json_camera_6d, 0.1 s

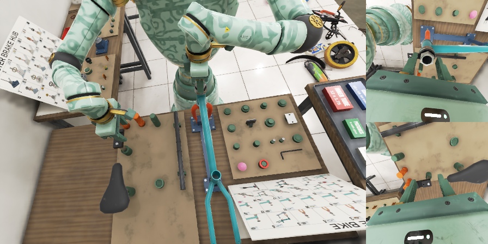R -209 30 588, 13 42 90, 10 89 -44, 54. L 60 -134 574, 12 43 89, -4 90 -43, 46. Base. Camera 787, -13 -43 -90
{"right": {"position": [-0.209, 0.030, 0.588], "rotation": [0.987, -0.149, -0.069, 0.104, 0.893, -0.438], "gripper": 0.054}, "left": {"position": [0.060, -0.134, 0.574], "rotation": [0.991, -0.016, -0.130, -0.041, 0.903, -0.428], "gripper": 0.046}, "base": [0.000, 0.000, 0.000]}

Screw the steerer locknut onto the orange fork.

{"right": {"position": [-0.209, 0.030, 0.588], "rotation": [0.987, -0.148, -0.068, 0.104, 0.893, -0.438], "gripper": 0.054}, "left": {"position": [0.060, -0.134, 0.574], "rotation": [0.982, 0.079, -0.174, -0.145, 0.900, -0.410], "gripper": 0.046}, "base": [0.000, 0.000, 0.000]}
